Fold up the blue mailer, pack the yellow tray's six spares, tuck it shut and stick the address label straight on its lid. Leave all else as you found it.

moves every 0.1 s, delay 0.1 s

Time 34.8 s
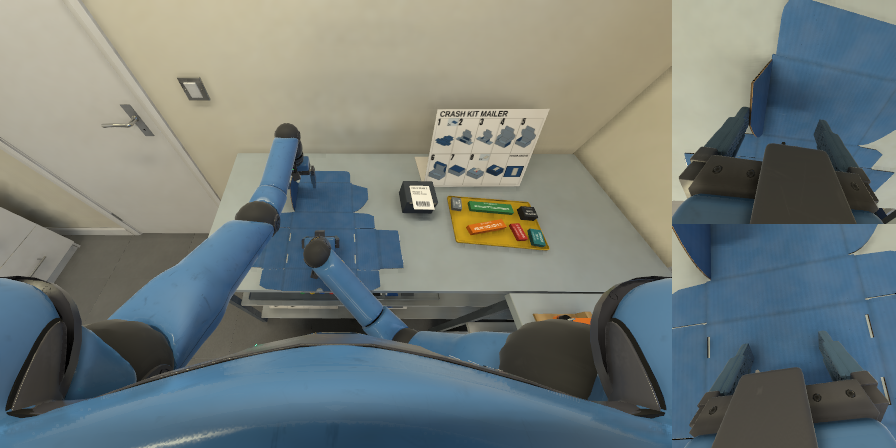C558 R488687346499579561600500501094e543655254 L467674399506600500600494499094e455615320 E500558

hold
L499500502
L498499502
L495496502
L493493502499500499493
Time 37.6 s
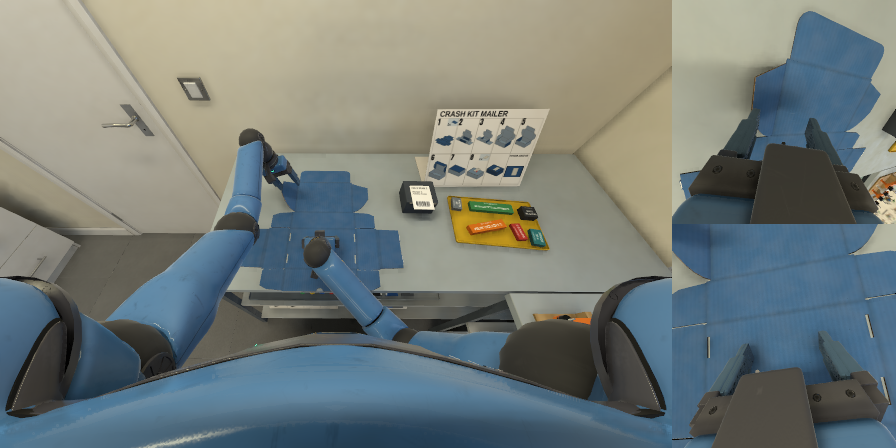C558 R488687346499579561600500501094e543655254 L454673398540591508592460501059e439622314 E500558

L487506499504498485494
L487506499505498485500
L487505499505497485494
L487506498504497485500
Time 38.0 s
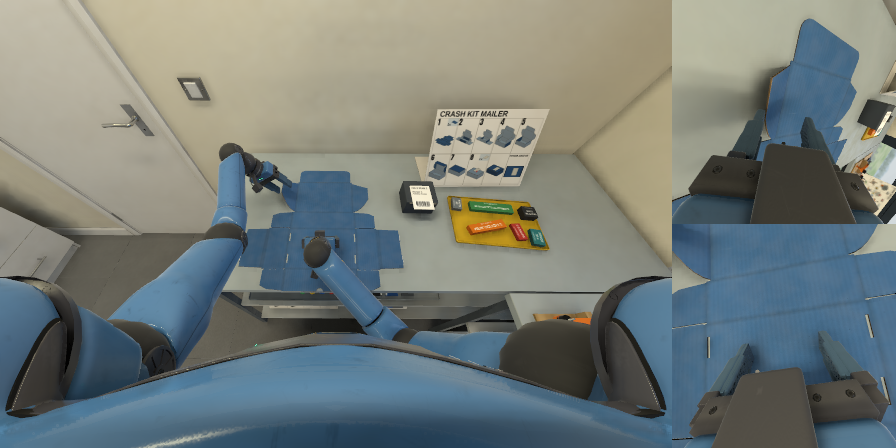C558 R488687346499579561600500501094e543655254 L449675397559579516580440501047e431626310 E500558

L487506498504497485491
L490508499504497485500
L494511501504498486493
L503513503503499491500
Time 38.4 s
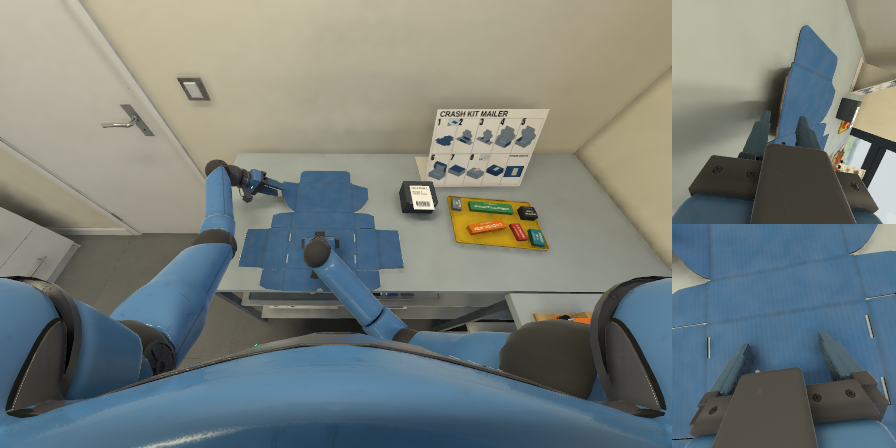C558 R488687346499579561600500501094e543655254 L445678396574563523565424499031e425626308 E500558

L511514504501499496495
L516514504
L514513504500500500500
L510510503
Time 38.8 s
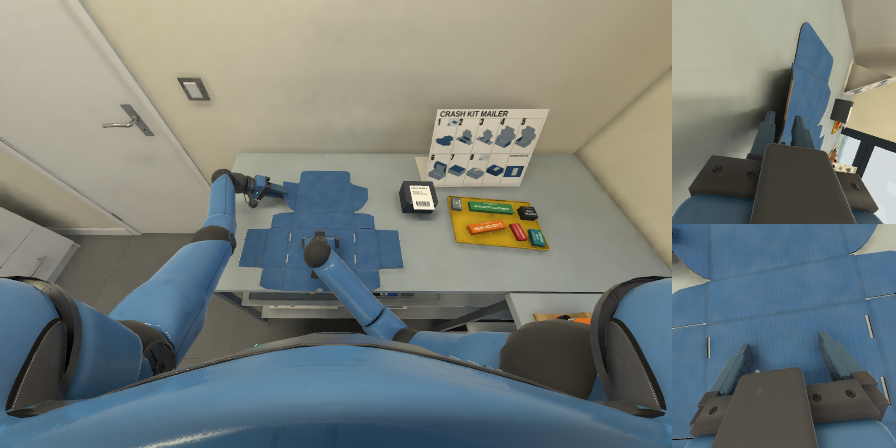C558 R487687346499579561600500501094e542655254 L450683397577560524562421499026e426625310 E500558

L507507502
hold
L500502502500500500503
hold
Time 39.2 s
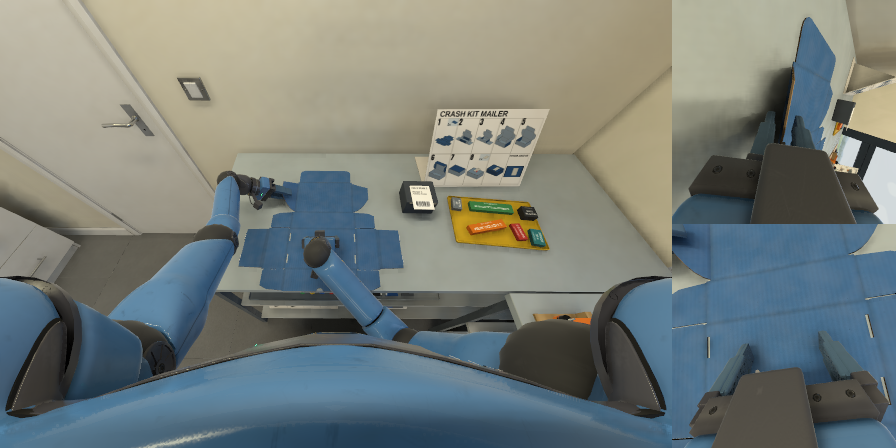C558 R488687346499579561600500501094e543655254 L452685397577560524562421498026e427625310 E500558

hold
hold
L500501501500500500503
L500501501500500500495
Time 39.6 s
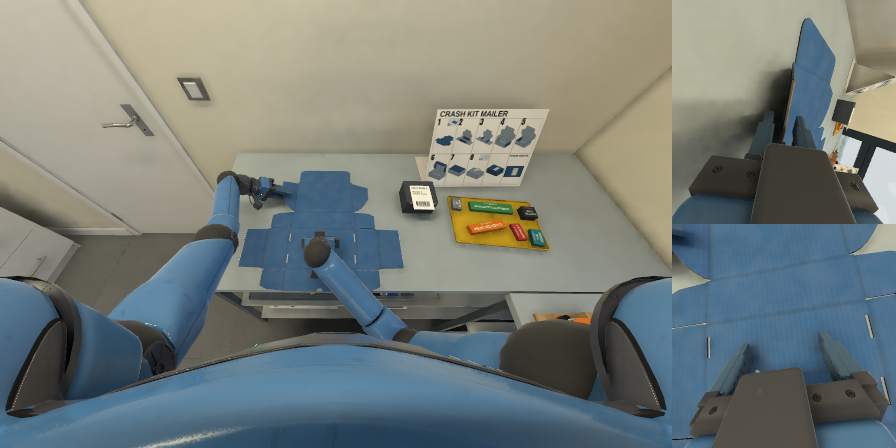C558 R488687346499579561600500501094e543655254 L452684397576560524562421498029e427625310 E500558

hold
hold
L499502502499500499507
L499502502499500499497
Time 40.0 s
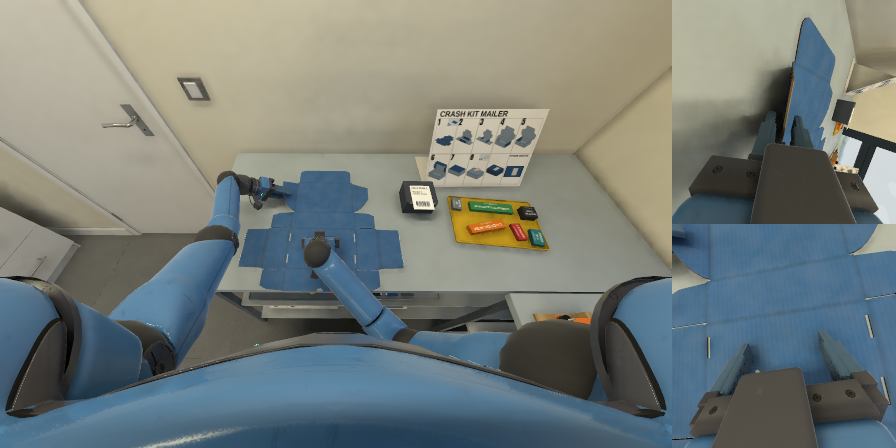C558 R488687346499579561600500501094e543655254 L452685397577559524561421498024e427625311 E500558

L499501502500500500500
hold
hold
L500502501500500500497
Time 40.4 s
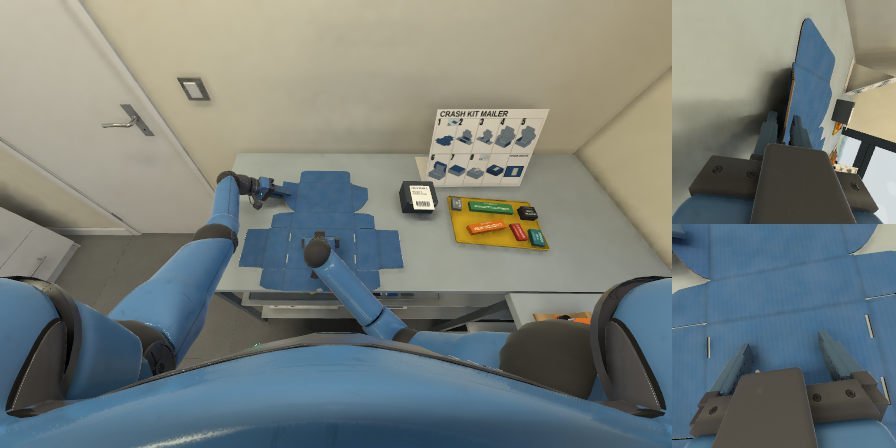C558 R488687346499579561600500501094e543655254 L452685397577559524561421498021e427625311 E500558

hold
L500501502499500500497
hold
L499501502500500500497
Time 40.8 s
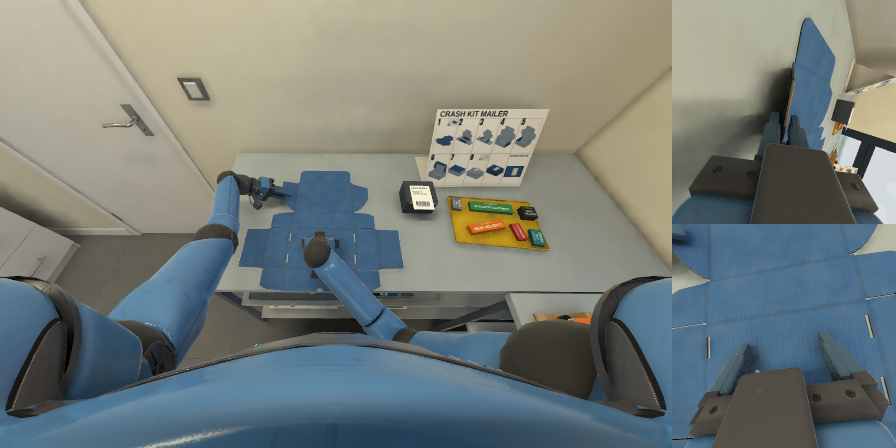C558 R488687346499579561600500501094e543655254 L452684397577559524562421499015e427624311 E500558

L499502501
L500502501500500500497
hold
L500501502500500500497
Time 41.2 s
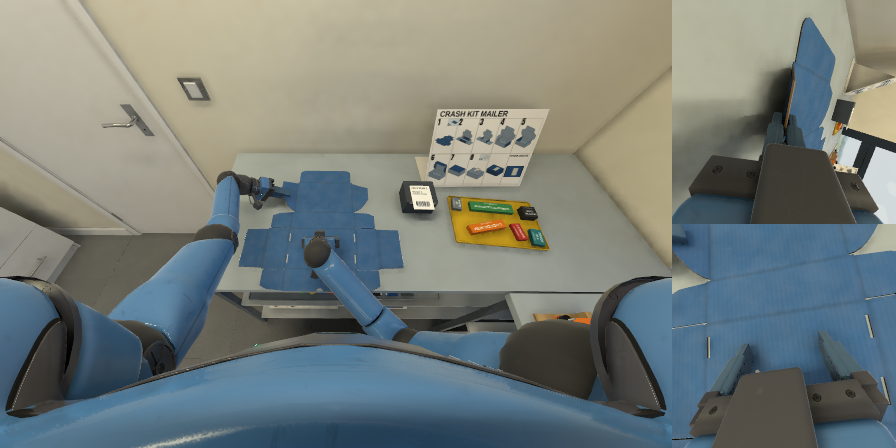C558 R488687346499579561600500501094e543655254 L452685397577559524562421498008e427625310 E500558

hold
hold
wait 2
L499500501501500500500
L499497501502500501500
